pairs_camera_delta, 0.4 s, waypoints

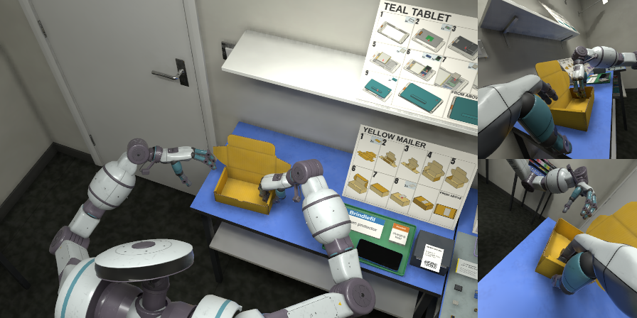R 128 156 1964, 2 60 80, -92 -31 26, 4, tips 22 48 152, 30 71 154, 6 74 154. L -150 57 1969, 58 63 51, -80 56 21, 100, tips 21 2 153, 30 -118 155, 6 -118 154. Base. Camera 2487, -6 -61 -79

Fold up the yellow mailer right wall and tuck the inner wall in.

R: position x=+21 y=-1 z=-1 rotation rx=-0.1 ry=+0.2 rz=-0.1 grip=-4 thumb thumb_x=+2 thumb_y=+20 thumb_z=-7 index index_x=+0 index_y=-12 index_z=-5 middle middle_x=+0 middle_y=-8 middle_z=-4 | L: position x=+4 y=+1 z=+9 rotation rx=-11.9 ry=-2.6 rz=-8.5 grip=-1 thumb thumb_x=+0 thumb_y=+0 thumb_z=+0 index index_x=+0 index_y=+0 index_z=+0 middle middle_x=+0 middle_y=+0 middle_z=+0 | base forward=+0 left=+0 turn_left=+0.0
